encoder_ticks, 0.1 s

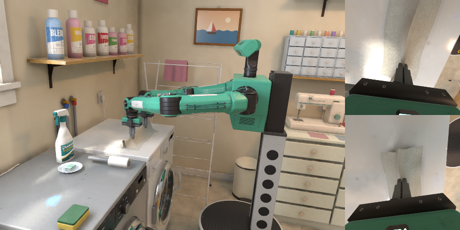R joints 77 5 -76 62 -109 95 144, 699 19 55, 0 -1 -100, -100 1 0, 2. L joints 90 33 -100 75 92 -80 -49, 705 227 52, 0 0 -100, -100 1 0, 2. Torso joints 621. Camera 148 1584 603, 22 -94 -27, -97 -24 4
2918,2109,1186,2751,813,3125,3690,2,3068,2428,912,2904,3097,1135,1494,2,621

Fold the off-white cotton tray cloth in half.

2943,2097,1190,2715,818,3127,3645,4,3085,2417,922,2884,3101,1112,1495,1,621
